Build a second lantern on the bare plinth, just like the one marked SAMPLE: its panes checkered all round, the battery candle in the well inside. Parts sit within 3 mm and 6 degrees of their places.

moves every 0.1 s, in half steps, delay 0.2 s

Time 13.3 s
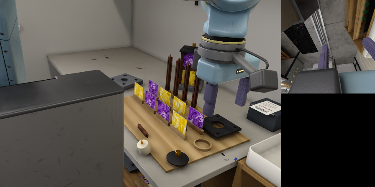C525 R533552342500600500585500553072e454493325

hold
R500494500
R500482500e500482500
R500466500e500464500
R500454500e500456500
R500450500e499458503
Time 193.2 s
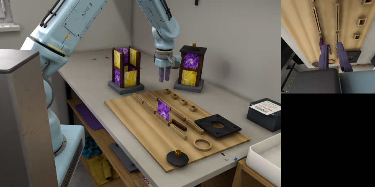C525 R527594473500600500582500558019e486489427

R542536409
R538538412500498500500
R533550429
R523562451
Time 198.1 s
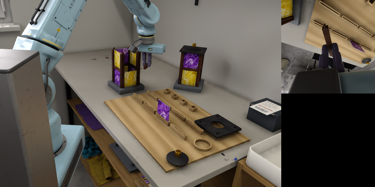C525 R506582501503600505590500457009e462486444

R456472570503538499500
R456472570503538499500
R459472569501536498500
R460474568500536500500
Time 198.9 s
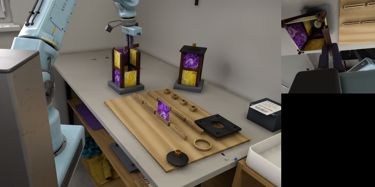C525 R488571529507600505556500417009e448493459

R500508500
hold
hold
hold
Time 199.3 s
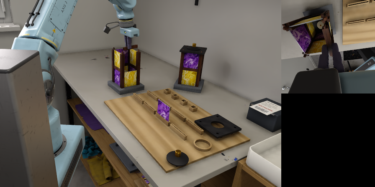C525 R487573531508600505554500416009e448494460

R500502500499500502500
R502508501
R502512501499500502500
R500512500
R500510500
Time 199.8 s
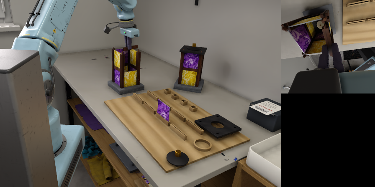C525 R488575531507600504554500416009e449495461

R500510500
R500510500
R498506499
R498504499
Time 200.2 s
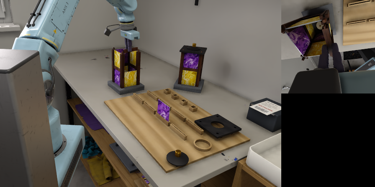C525 R488577531506600504554500416009e449496461

R498506499
R500508500
R500508500
R500506500
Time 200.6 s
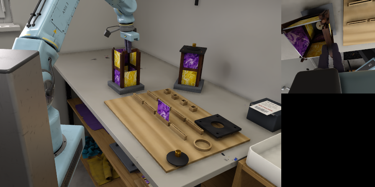C525 R487578531507600504554500416009e449496462

hold
hold
hold
R500510500494500508500
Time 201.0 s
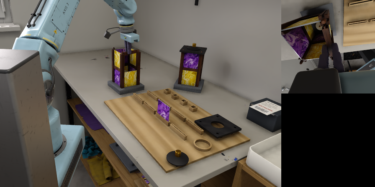C525 R487579531507600504554500416009e449496462

R502524501491500516500
R504542502493500512500
R500552500
R497560501
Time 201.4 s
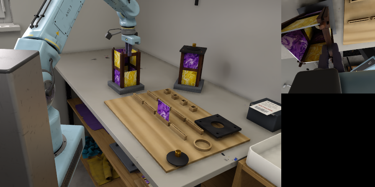C525 R488584531499600499554500416009e453501465

R502562501
R503552499
R500534500
R498522499
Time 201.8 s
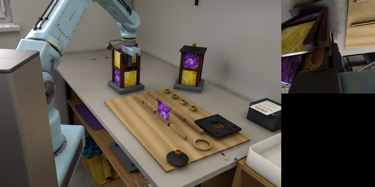C525 R488597531499600499554500416009e454506469

R500514500
R500506500
hold
hold
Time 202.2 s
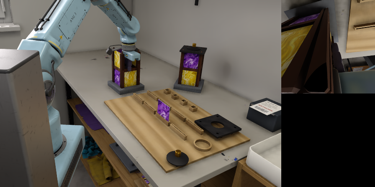C525 R487600531499600499554500416009e454507470

R500500500500500500515
hold
hold
hold
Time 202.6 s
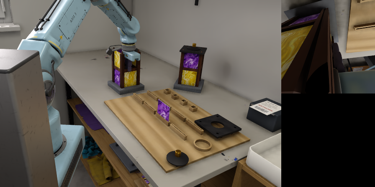C525 R487600531499600499554500416019e454507470

hold
hold
R500482500500500500492
R499462502
R497444501
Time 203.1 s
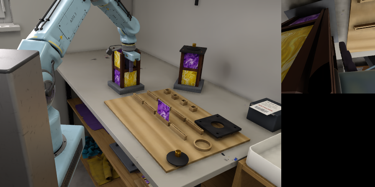C525 R487598531499600499554500416017e454506469

R500432500
R507428488500494500500
R514436473500484500500
R522466455500474500500
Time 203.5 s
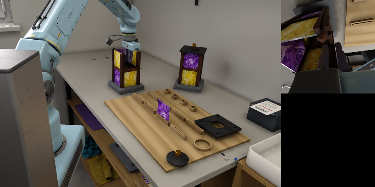C525 R488585530499600499555500416016e453500465

R528500440500468500500
R533516434500464500500
R533518434500462500500
R533518434500462500500
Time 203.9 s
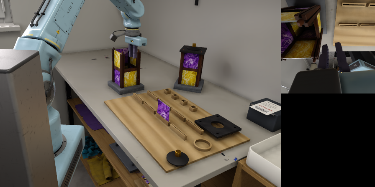C525 R494582518499600500573500431016e457493456

R533518434498464499500
R533518434498464499500
R532518436500462500500
R532518436500462500500
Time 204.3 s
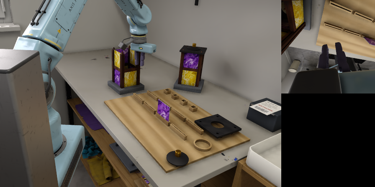C525 R502587501500600499591500459016e463489448

R533518434500464500500
R532516436500464500500
R533518434500464500500
R533518434500464500500
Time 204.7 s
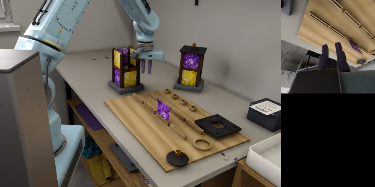C525 R508590489499600499599500483016e469486440

R533518434500464500500
R533518434500464500500
R533518434500462500500
R533516434500462500500
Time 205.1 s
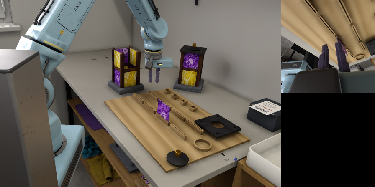C525 R516595474500600499599501511016e476485432

R534518432500464500500
R532520436500466500500
R530524441500466500500
R519526460500476500500
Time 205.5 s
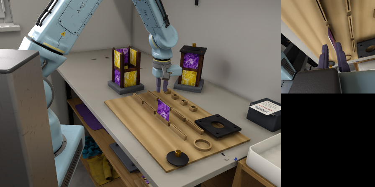C525 R523599459499600500592501538016e484486424

R509528480500490500500
R503518493
hold
hold
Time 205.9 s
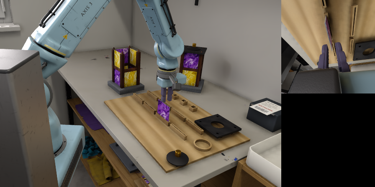C525 R526604454499600500588501548016e488488421

hold
R501514503
R503526503
R504528502
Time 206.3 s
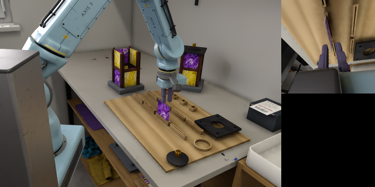C525 R526605454500600500588500548016e489488422

R504522502
R502514501
hold
hold
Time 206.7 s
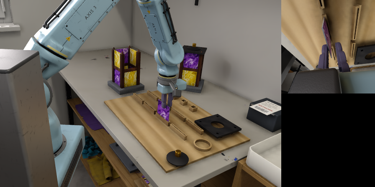C525 R527610454500600500588501548016e491492424

hold
R500500500500498500484
hold
hold
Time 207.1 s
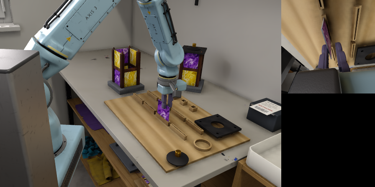C525 R527610454500600500587500549013e492492424

hold
hold
hold
R500488500
R500468500
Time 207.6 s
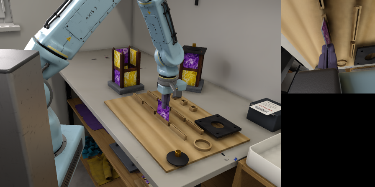C525 R527610454500600500587500549001e492492424

R499444502500502500500
R495422507500506500500
R486418522500514500500
R474438545502526501500
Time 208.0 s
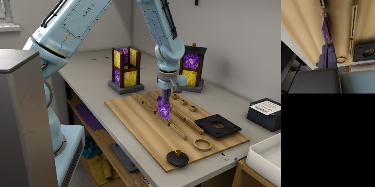C525 R527601455500600500588500548001e485485420

R468456563502534501500
R467464566502538501500
R465466565502538501500
R465468565504536502500e473496521
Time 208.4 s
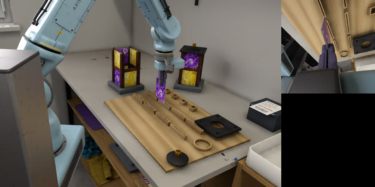C525 R520587467500600501597500525001e476481424

R465470565504536502500e476496520
R466468564502538501500
R465468565503538499500
R467468566503536499500
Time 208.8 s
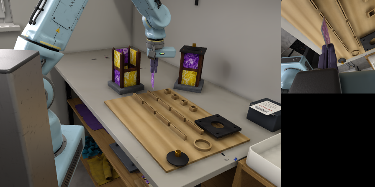C525 R513580479500600503600500500001e470480429

R468468564503536499500
R466468564502538501500
R465468565502538501500
R465468565503536499500
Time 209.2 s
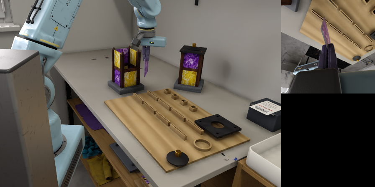C525 R506573494501600504596500471001e463481435

R466468564503536499500
R465468565503538499500
R468468564503538499500
R466468564503536499500
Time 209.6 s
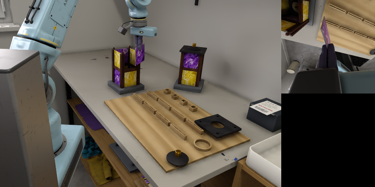C525 R498566508503600505584500445001e457482442

R467468562503536499500
R468468564501538498500
R472480555501532498500
R480500535501520498500
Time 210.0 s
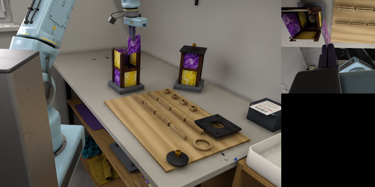C525 R491559522506600505564500424001e452487450

R491510516502510501500
R497512507
R501508503500500500500
hold
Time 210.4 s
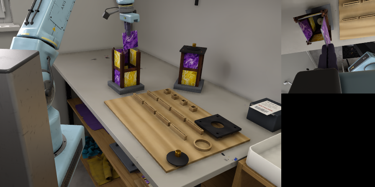C525 R487558529507600505553500415001e450489454

hold
hold
R500504500
R500510500
R500512500
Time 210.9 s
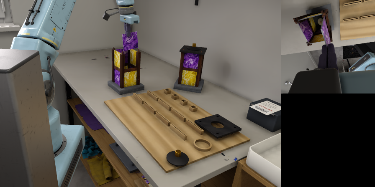C525 R487559529507600505554500416001e450489454

R500510500
R500510500
R500510500
R498508499
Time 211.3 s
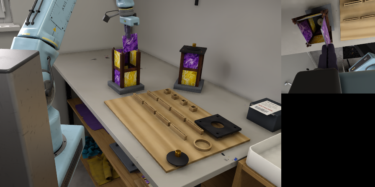C525 R487562529507600505554500416001e450490455

R498506499
R498506499
R500508500
R500508500
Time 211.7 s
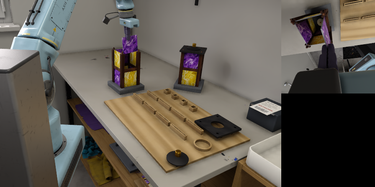C525 R487563529507600505554500416001e450490455

R500506500
R500504500
hold
hold
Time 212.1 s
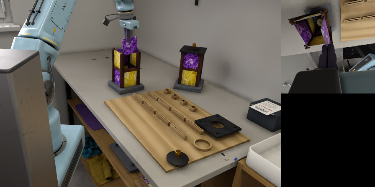C525 R487565529507600505554500416001e450490455

R506510502494500508500
R510522507491500516500
R508546506493500512500
R502562501
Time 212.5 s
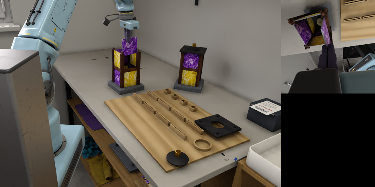C525 R487566529503600502553500416001e453494458

R497562501
R500552500
R500534500
R500520500
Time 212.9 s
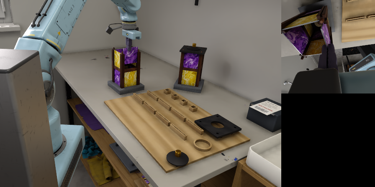C525 R488579530500600500554500416001e455498462

hold
hold
R500502500500500500510
hold
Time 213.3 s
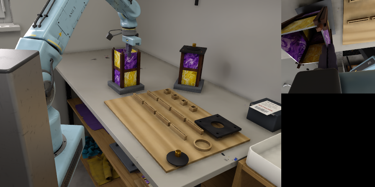C525 R488583530500600500553500416001e456499463

hold
hold
hold
hold
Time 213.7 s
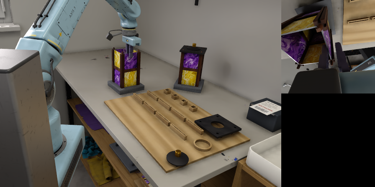C525 R488583530499600500553500416016e456499463

R499482502500500500536
R499460502
R507438494
R520434480
R543468457500502500500
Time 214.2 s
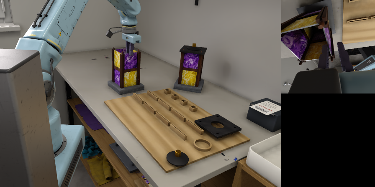C525 R488577530500600500554500416032e455496460

R563510436
R573532427
R574532425
R571532428500502500500
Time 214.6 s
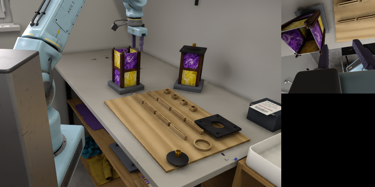C525 R499573519500600500553500415052e460492454

R573534427
R573534427
R573532427
R573532427500502500500
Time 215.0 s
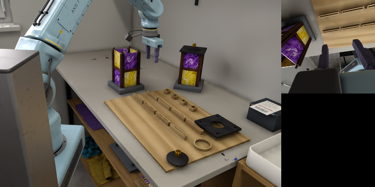C525 R515580503499600500552500415052e469491448

R573534427
R573534427
R571532426500502500500
R572532425
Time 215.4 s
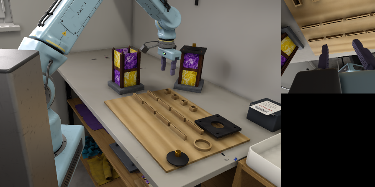C525 R531588487499600500551500414052e479493443

R571532426499502497500
R572534429
R572534429500502500500
R572532429
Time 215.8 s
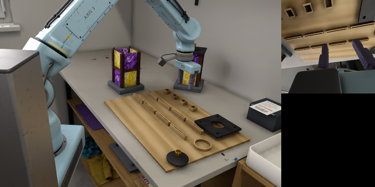C525 R547595471500600500550500414052e491498437

R571532428
R571532428
R571532428501502498500
R567532431
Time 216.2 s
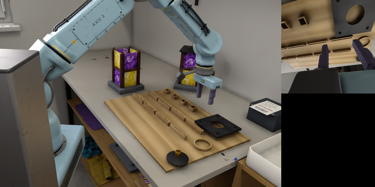C525 R563602455499600500550500413052e503505430

R558532442
R538532464
R519530482
R504518495
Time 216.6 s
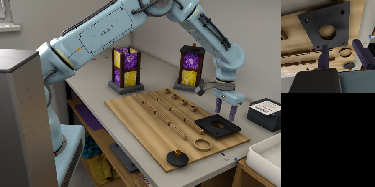C525 R577611441500600501549501413052e512514423

hold
hold
hold
R502514501498502499500
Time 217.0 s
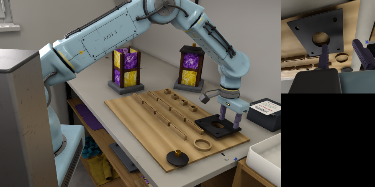C525 R578613440500600501549500413052e513515423

R503528499
R503536499
R503534497
R502530496
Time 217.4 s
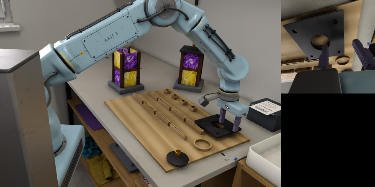C525 R578618440500600500548500412052e514518424

R501524498
R500512500
R500504500
hold
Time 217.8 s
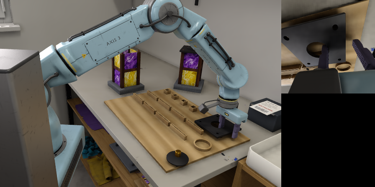C525 R579623440500600500548500412052e516521424

hold
R500500500500500500474
hold
hold
hold
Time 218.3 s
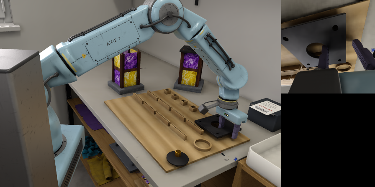C525 R579623440500600500548500412044e516521424

hold
hold
R500496500
R499480502e498488490
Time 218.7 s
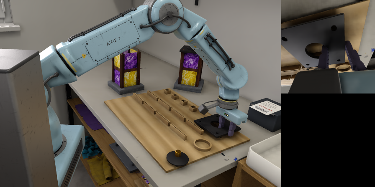C525 R579623439501600500548500412034e516521424

R495460507e488474493
R473450527
R451448553
R438450567500498500500
